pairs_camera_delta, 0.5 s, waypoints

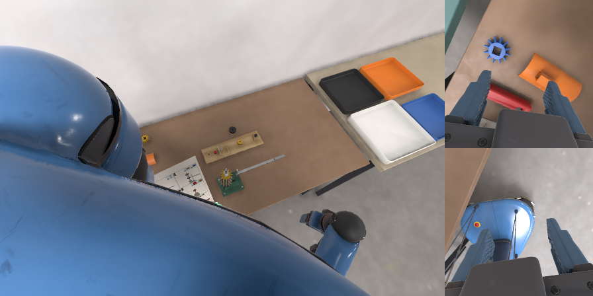R 329 276 701, 6 35 94, 88 42 -21, 70. L -523 44 905, -5 40 91, 71 -63 31, 70. Base. Camera 1747, 0 -45 -89

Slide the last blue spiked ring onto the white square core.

R: position x=+0 y=+0 z=+0 | L: position x=-35 y=+63 z=+72 rotation rx=-0.6 ry=-1.3 rz=-3.2
